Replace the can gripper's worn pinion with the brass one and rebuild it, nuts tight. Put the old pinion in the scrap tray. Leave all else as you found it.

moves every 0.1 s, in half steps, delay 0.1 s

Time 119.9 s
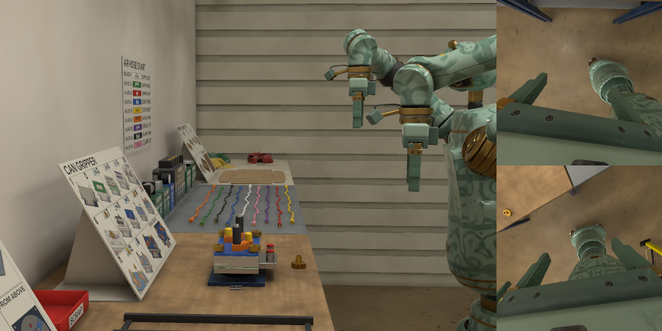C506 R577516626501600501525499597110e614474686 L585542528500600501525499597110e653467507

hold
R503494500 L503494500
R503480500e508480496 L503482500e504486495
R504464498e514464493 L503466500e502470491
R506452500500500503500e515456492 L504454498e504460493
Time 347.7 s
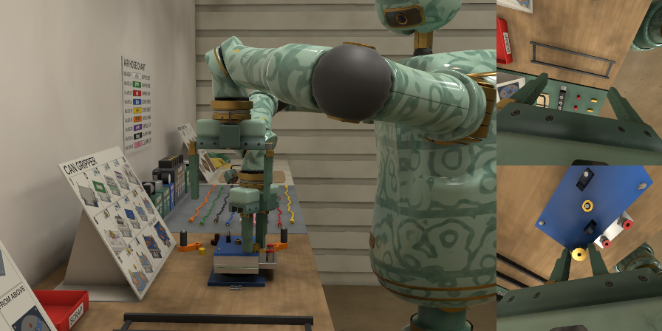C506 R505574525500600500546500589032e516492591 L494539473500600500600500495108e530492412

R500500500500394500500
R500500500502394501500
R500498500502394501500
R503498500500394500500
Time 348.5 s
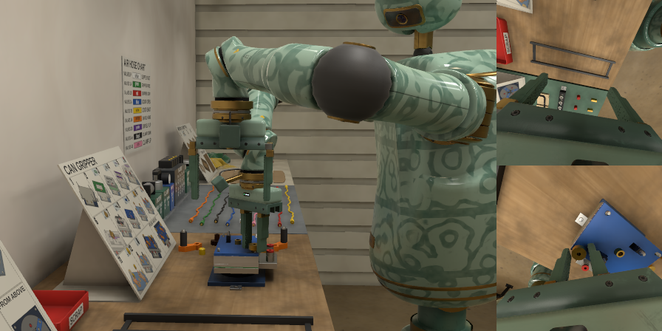C506 R504574525500600500428500569032e517487588 L494539473500600500600500495108e530492412

R502498501500500500468
hold
R500500500
hold
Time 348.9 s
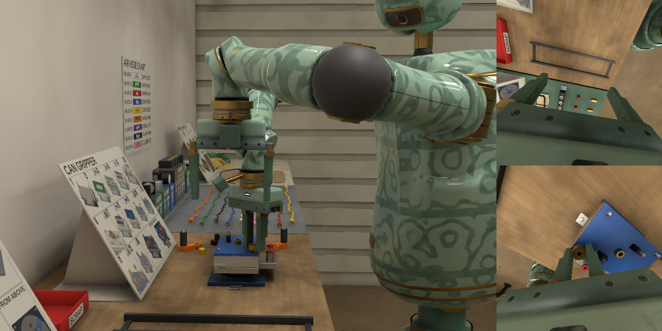C506 R505574525500600500428500569024e517487589 L494538474500600500600500495108e530492411

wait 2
R500500500500546500500
R500500500500590500500
R500500500498604499500e498516509
R500500503498606499500
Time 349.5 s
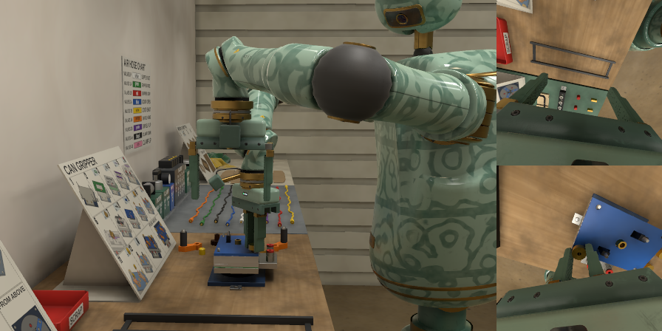C506 R505574525500600500464500593024e517489589 L494538474500600500600500495108e530492412

R500500503498606499500
R502500501498606499500
R502500501498606499500
R502500501497606500500
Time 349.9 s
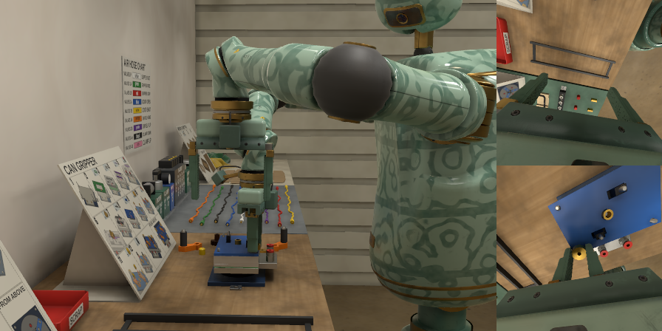C506 R505574525500600501542499591024e516492590 L494539473500600500600500496108e530492411

R502500501497608500500
R502500501497608500500
R502500501497606500500e498524509
R502500501500604500500
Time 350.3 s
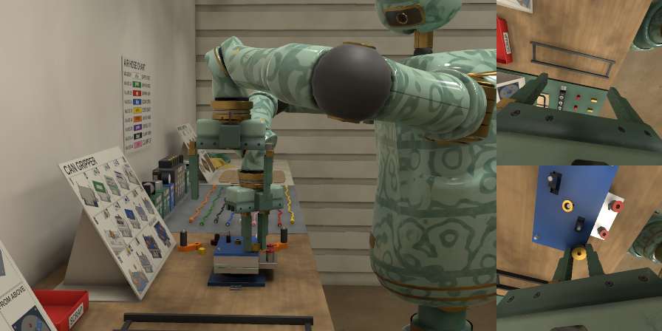C506 R505574525500600500595500531024e516496592 L494539473500600500600500495108e530492412

R500500500500606500500
R500500500498606499500
R500500500498606499500
R500500500500606500500
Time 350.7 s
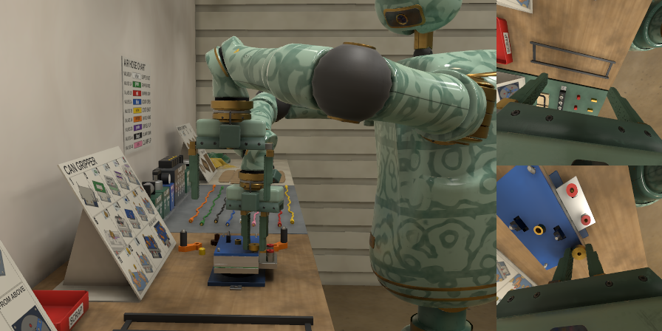C506 R505574525500600500588500453024e516500593 L494538473500600500600500495108e530492412

R500500500500606500500
R500500500498606499500e502530507
R500500500498606499500
R500500500498606499500
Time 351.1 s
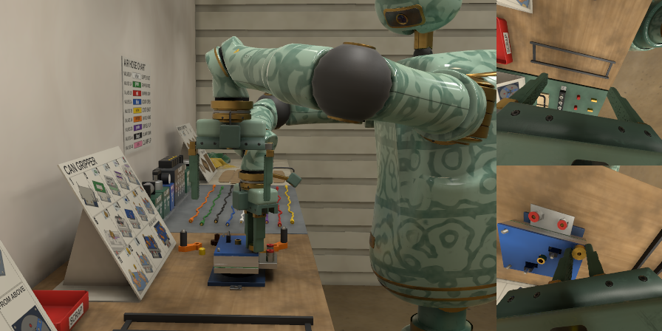C506 R505574524500600500527500404024e516506594 L494538473500600500600500495108e530492412

R500500500500606500500
R500500500499606502500
R500500500499606502500
R500500500498606499500
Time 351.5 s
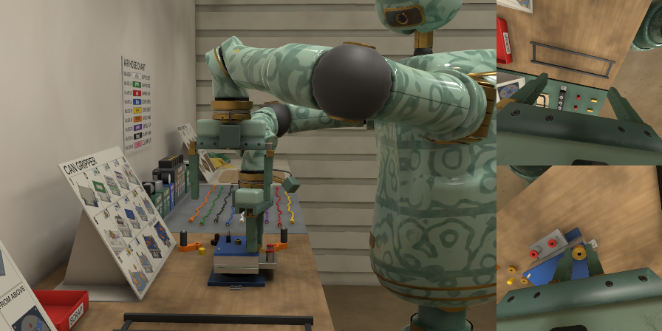C506 R505574524500600501449500414024e517511595 L494539473500600500600500495108e530492411

R500500500498606499500
R500500500499606502500e507538501
R500500500500606500500
R500500500498598499515
